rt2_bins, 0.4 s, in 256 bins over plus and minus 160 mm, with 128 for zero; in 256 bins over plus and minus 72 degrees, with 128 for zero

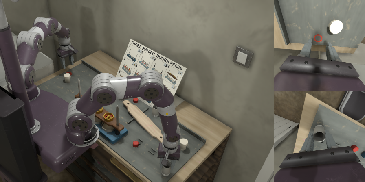R 301 -463 70, 0 0 -100, -50 87 0, 40. L 513 438 94, -1 -1 -100, -99 17 1, 49. Base. Camera -467 -836 1226, 61 45 -65, 62 -78 4

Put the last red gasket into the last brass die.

0 128 128 128 128 128 128 157 130 134 99 128 128 128 123 128 128 128
